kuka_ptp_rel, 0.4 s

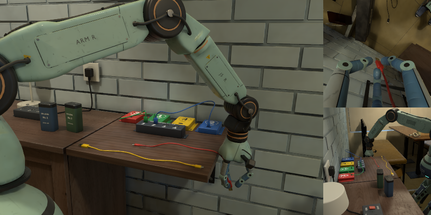R joints 47 59 73 16 42 -144, 393 -448 709, 6 3 -100, 7 100 3, 21, tips 0 -19 146, 16 9 145, -16 9 145. Torso joints 229. Base. Camera -418 -411 1159, 94 22 -26, 23 -97 1

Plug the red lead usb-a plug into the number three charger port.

PTP_REL {A1 0.02, A2 -0.32, A3 0.51, A4 0.17, A5 -0.52, A6 -0.03}
GRIP(15.1)
SET_thumb({thumb_x 0.0, thumb_y 2.4, thumb_z 0.9})
SET_index({index_x -2.5, index_y -1.8, index_z 1.8})
SET_middle({middle_x 2.5, middle_y -1.2, middle_z 1.7})
